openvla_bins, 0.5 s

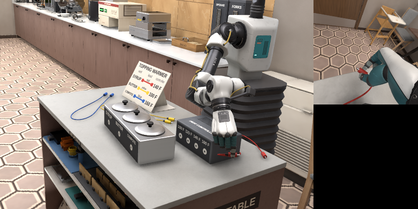R 244 155 1149, 16 94 30, -10 32 -94, 3, tips 17 34 125, 16 57 126, 6 45 63, -10 43 56, -22 42 51. Base. Camera 600, 5 -94 -33

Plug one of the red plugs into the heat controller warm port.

129 128 128 128 128 128 0 128 128 128 128 128 128 128 128 128 128 128 128 128 128 128 173 135 91
